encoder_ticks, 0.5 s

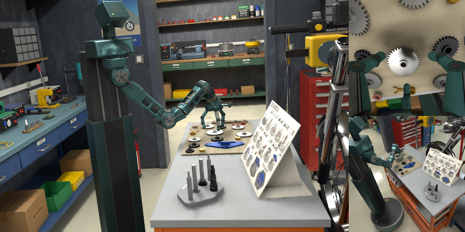R joints -81 35 93 10 -90 167, 141 517 58, 1 0 -100, 13 -99 0, 106, tips 0 -61 153, 53 31 152, -53 31 152. Torso joints 658. Base. Camera 1751 -726 633, -83 51 -24, 54 84 -9
1125,2447,3109,2164,1028,3948,106,0,-61,153,53,31,152,-53,31,152,658,0,0,2048

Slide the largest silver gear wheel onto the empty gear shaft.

1111,2454,3094,2162,1037,3949,106,0,-62,152,53,31,152,-53,31,152,658,0,0,2048
